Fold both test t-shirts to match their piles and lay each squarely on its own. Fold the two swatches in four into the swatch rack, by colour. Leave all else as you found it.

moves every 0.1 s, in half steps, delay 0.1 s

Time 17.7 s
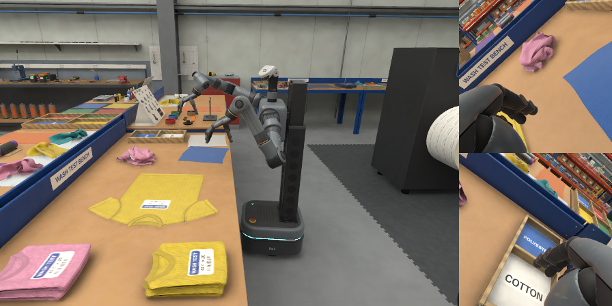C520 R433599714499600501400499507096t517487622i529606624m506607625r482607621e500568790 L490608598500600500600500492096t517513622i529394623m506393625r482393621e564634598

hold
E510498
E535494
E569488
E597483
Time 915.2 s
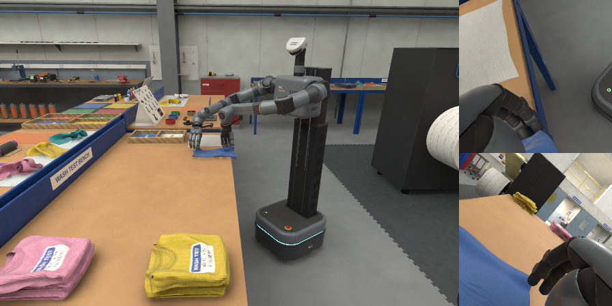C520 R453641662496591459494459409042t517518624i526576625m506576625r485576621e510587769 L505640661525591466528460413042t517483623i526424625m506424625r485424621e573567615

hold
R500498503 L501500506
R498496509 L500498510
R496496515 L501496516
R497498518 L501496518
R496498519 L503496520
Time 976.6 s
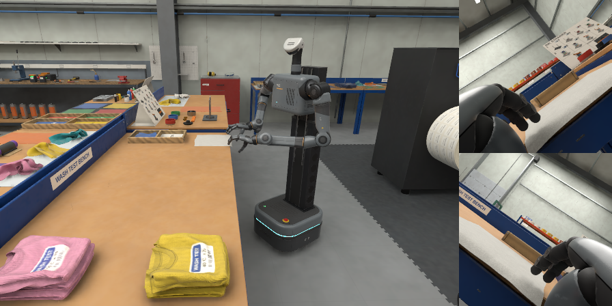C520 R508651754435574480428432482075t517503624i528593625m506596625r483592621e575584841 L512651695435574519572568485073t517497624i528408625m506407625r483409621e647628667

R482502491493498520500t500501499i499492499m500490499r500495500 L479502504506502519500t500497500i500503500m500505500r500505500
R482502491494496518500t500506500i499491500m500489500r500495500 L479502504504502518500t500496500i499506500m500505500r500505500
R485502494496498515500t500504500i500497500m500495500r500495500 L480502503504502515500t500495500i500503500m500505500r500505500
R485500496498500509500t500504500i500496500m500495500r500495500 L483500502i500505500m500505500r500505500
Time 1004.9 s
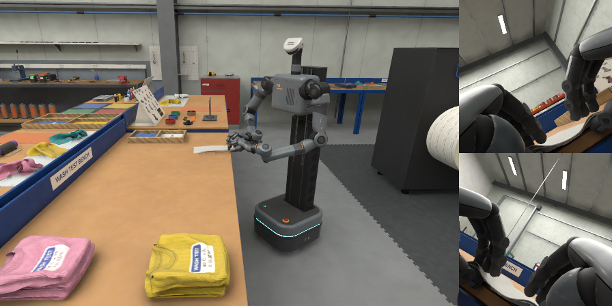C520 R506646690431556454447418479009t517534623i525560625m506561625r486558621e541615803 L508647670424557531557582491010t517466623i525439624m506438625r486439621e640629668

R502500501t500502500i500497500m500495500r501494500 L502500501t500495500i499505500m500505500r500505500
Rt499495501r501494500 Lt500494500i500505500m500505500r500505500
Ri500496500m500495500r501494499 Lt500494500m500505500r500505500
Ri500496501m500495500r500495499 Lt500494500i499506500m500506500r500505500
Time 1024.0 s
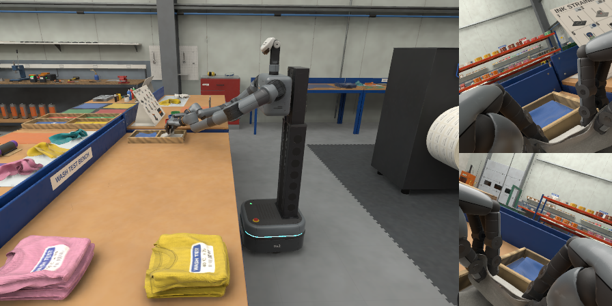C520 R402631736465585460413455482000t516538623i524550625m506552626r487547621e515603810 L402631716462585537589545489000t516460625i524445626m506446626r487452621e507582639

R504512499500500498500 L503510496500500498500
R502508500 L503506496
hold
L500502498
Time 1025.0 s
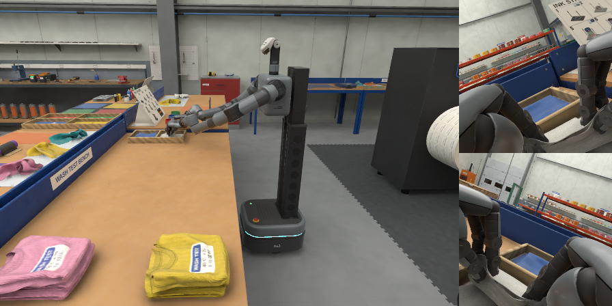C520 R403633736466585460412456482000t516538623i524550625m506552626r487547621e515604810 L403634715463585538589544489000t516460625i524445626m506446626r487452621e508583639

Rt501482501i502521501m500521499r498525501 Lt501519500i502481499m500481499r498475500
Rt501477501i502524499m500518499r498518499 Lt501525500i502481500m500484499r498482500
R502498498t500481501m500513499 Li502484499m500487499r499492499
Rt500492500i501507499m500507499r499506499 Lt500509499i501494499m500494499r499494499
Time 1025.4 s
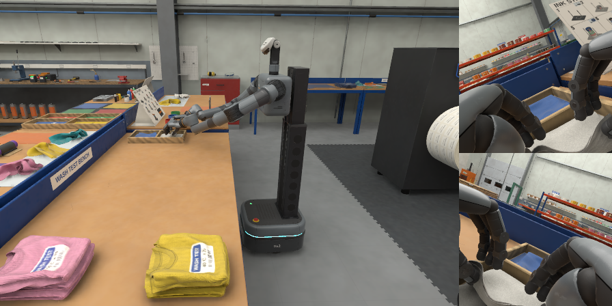C520 R403634736466585460412456482028t517525624i525569626m506569625r485570622e515603810 L403634715463585537589544489027t517474624i526430625m506429625r485430622e508583639

Rt500499500 Lm500497500
Rm500501500
R500500500 Lr500499500
Lm500501500
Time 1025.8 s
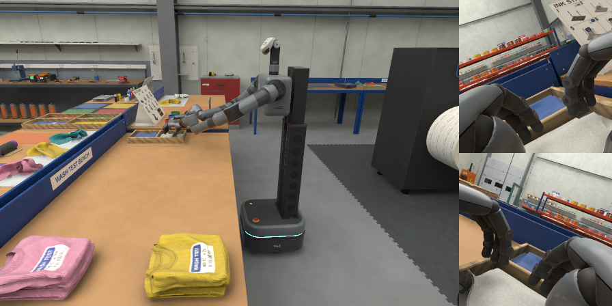C520 R403633736466585460412456481041t517518624i526576625m506576624r485576621e516603810 L403634715463585537589544489042t517483623i526424624m506424624r485424621e508583639

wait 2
R504498501 L504498501
R506498501500500498500 L508498501
R510496501 L512498500500500498500
R512494502 L516496502
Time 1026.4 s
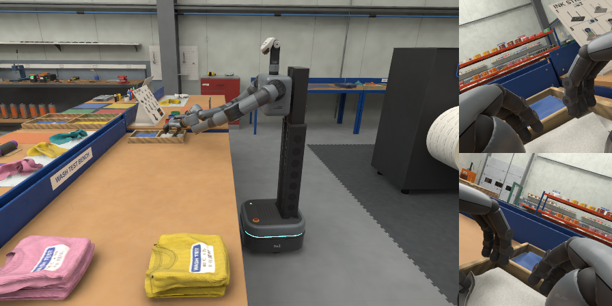C520 R404633736466585460412457481041t517518624i526576625m506576624r485576621e516603811 L404633715463585537589544489042t517483623i526424624m506424624r485424621e508583638

R514496502500500498500 L516494502498500498500
R514496502 L516496500
R514496500500498498500 L514496502500500498500
R514496502 L514496500
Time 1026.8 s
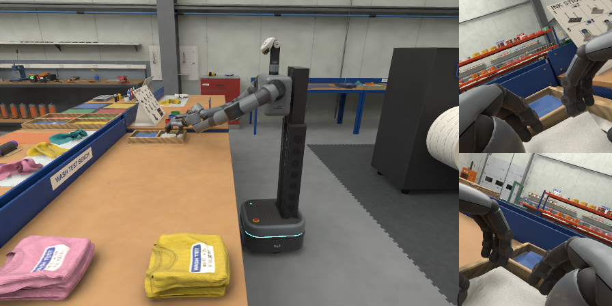C520 R407632737467586460411458481041t517518624i526576625m506576624r485576621e517603813 L407633716464586537590542489042t517483623i526424624m506424624r485424621e508581636

R514496502500500498500 L514494502500500498500
R514498502 L514496502e499486492
R512496502500500498500 L512498502500500498500
R508498501 L508498501
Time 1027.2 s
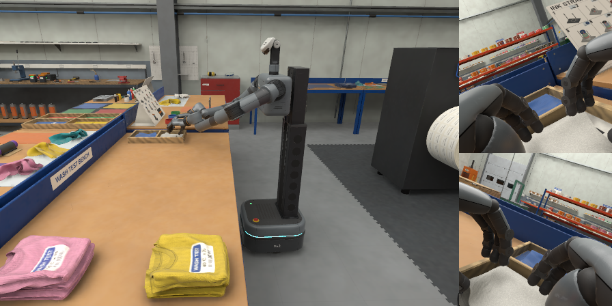C520 R410632737468586460411459481041t517518624i526576625m506576624r485576621e519603815 L410632716465586537590541489042t517483623i526424624m506424624r485424621e509579634

hold
hold
R500498500
hold
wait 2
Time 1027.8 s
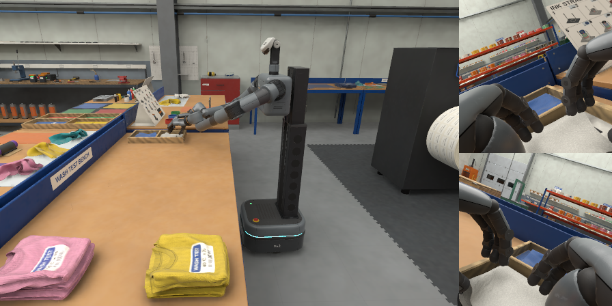C520 R411631737469586460411459481041t517518624i526576625m506576624r485576621e519603815 L411632716466586537591541489042t517483623i526424624m506424624r485424621e509578633

R504490503 L504490499
R508480503 L506480497
R508476503 L508474497
R508478503 L508478497
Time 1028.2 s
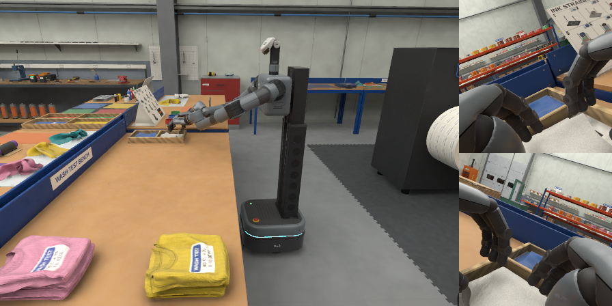C520 R412629738469586460411459481041t517518624i526576625m506576624r485576621e519602816 L412629716466586537591541489042t517483623i526424624m506424624r485424621e509577632

R504486503 L504486499
hold
L500500500
hold
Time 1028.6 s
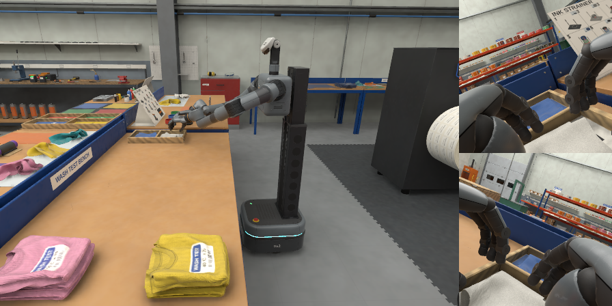C520 R412626738469586460411459481041t517518624i526576625m506576624r485576621e520601818 L413626715466586537591541489042t517483623i526424624m506424624r485424621e509574630

R500498500t500498500i500502500m500502500r500502500 L502498500t500501500i500498500m500498500r500498500
R502490502501500496500 L505490497501500496500
R505480507499500492500t500497500i500502500m500503500r500502500 L507480493499500492500t500503500i500497500m500497500r500497500
R506468513500500488500t500495500i500504500m500504500r500504500 L512468490500500488500t500505500i500496500m500496500r500496500
R510458518500500484500t500498500i500502500m500502500r500502500 L516458484500500484500t500503500i500498500m500497500r500498500
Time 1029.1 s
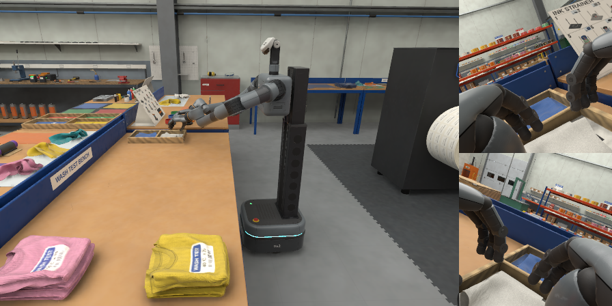C520 R413624739472587460410462481045t517516624i526578625m506578625r485578621e519599819 L414624715468587537592538489045t517484623i526422624m506422624r485422621e509571629

R511456520502500484500t500493500i501507500m500506500r499507500 L519456478500500484500t500507500i501493500m500493500r499493500e498420484
R511460522502500484500t500498500i500502500m500502500r500502500 L517458476500500484500t500502500i500498500m500498500r500498500
R511462524500500484500t500493500i501506500m500507500r499506500 L516462474500500484500t500506500i501493500m500494500r499494500
R511462526500500486500t500498500i500502500m500502500r500502500 L516464474500500486500t500502500i500498500m500499500r500499500
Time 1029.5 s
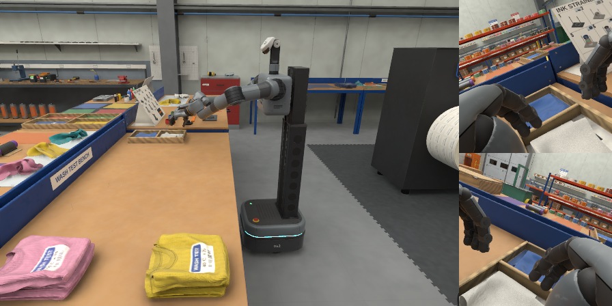C520 R415616743482590461406473481056t517510624i527583625m506583625r484584621e516589825 L417616710478590538596527490057t517490623i527417624m506416624r484416621e509555626

R510462530502500486500t500493500i501507500m500507500r499507500 L516462472500500486500t500507500i501494500m500493500r499493500
R512462530502500486500t500498500i500502500m500502500r500502500e499456524 L516462470500500486500t500502500i500499500m500499500r500498500
R514464532500500488500t500493500i501507500m500507500r499506500 L517462468502500488500t500506500i501494500m500494500r499494500
R514468532500498488500t500497500i500502500m500503500r500502500 L515466466502500488500t500501500i500498500m500499500r500499500
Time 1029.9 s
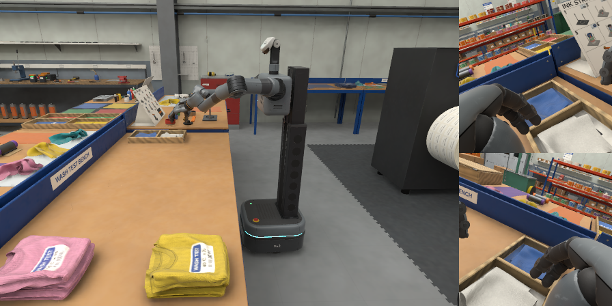C520 R418608749491592461403483481067t517505624i527588625m506589625r484589621e516580830 L421608704488592538598517490066t517495623i527412625m506412624r484411621e512542623

R510474528501498490500t500493500i501507500m500507500r499507500 L510472469499500490500t500507500i501494500m500493500r499494500
R505480519501500492500t500489499i501511500m500511500r499511500 L507482479499502492500t500511500i501490500m500489500r499490500e511454506
R503490510t500486498m500514500r499514500 L504492488t501515499i501486499m500485500r499485500
Ri501506499 Lm500489500
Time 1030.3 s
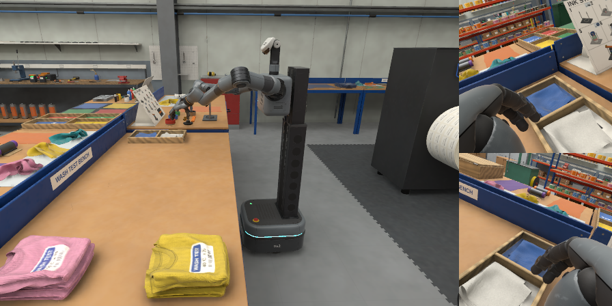C520 R421602755498592461402490481084t517497624i528597625m506597625r483597621e517574833 L424602698495592539599510489082t516502624i528404625m506404625r483404621e516532622

Ri500504499 Li500495499m500494500
Rr500502500 Lr500498500
Rr500501500 Lt500501500 B499500500
B491500500
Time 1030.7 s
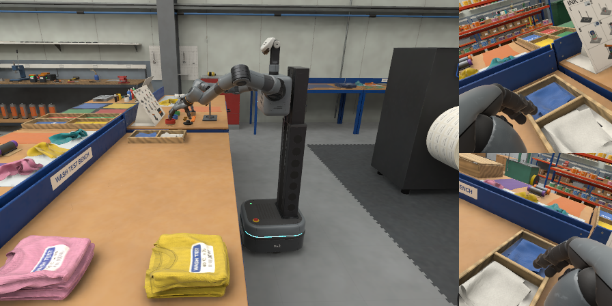C520 R420602755499592461402491481096t517487622i529606624m506607625r482607621e517574833 L424602697496592539599509489096t517512622i529394623m506393625r482393621e516530622

B478500500
B463500500
B451500500
B446500500
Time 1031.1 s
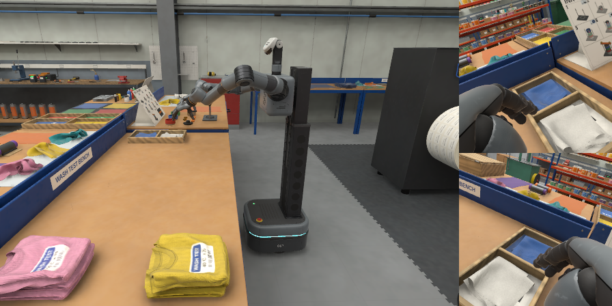C520 R428603756500592462402491480096t517487622i529606624m506607625r482607621e526574834 L431603698496592539599509489096t517513622i529394623m506393625r482393621e525530623

L510492501 B445500500
B450500500
B460500500
B475500500
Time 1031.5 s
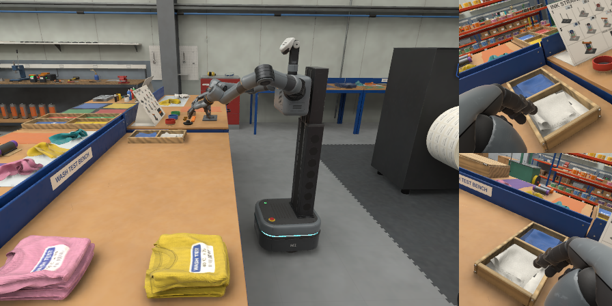C520 R453601758498592461402490481096t517487622i529606624m506607625r482607621e549574836 L457601700495592539599510489096t517513622i529394623m506393625r482393621e548530625

hold
hold
hold
hold
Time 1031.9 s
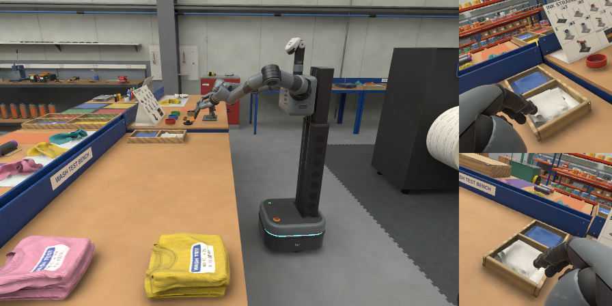C520 R459601759498592461402490481096t517487622i529606624m506607625r482607621e555574837 L463601701495592539599510489096t517513622i529394623m506393625r482393621e554530625

hold
hold
hold
hold
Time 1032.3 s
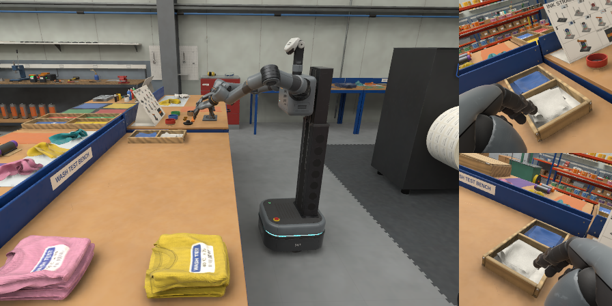C520 R459601759499592461402490481096t517487622i529606624m506607625r482607621e555574837 L463601701495592539599510489096t517513622i529394623m506393625r482393621e554530625

hold
hold
hold
hold
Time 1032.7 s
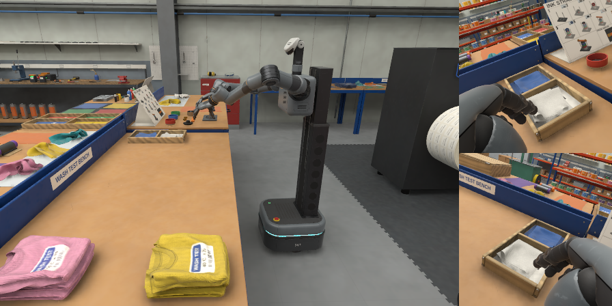C520 R458602759499592461402491481096t517487622i529606624m506607625r482607621e555574837 L462602701496592539599509489096t517513622i529394623m506393625r482393621e554530625

hold
hold
hold
hold
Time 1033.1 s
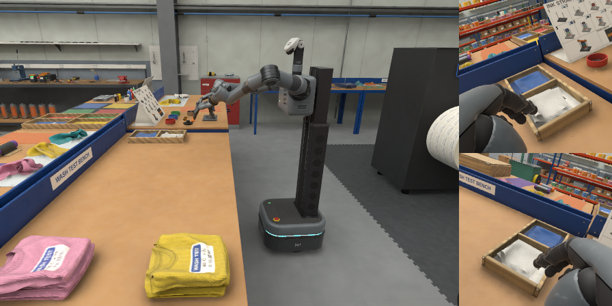C520 R458602759499592461402491481096t517487622i529606624m506607625r482607621e555574837 L462601701495592539599509489096t517513622i529394623m506393625r482393621e554530625

hold
hold
hold
hold
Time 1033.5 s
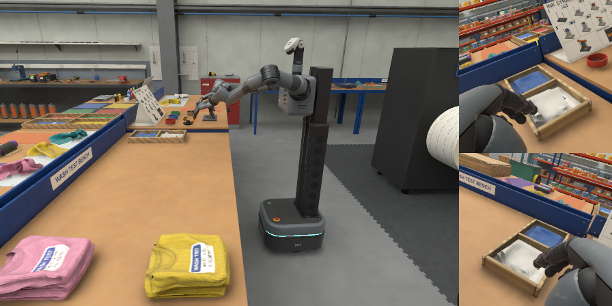C520 R459602759499592461402491481096t517487622i529606624m506607625r482607621e555574837 L462601701495592539599509489096t517513622i529394623m506393625r482393621e554530625

hold
hold
hold
hold
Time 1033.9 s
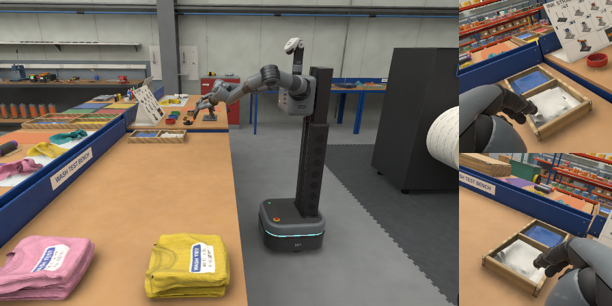C520 R459602759499592461402491481096t517487622i529606624m506607625r482607621e555574837 L462601701495592539599509489096t517513622i529394623m506393625r482393621e554530625

done
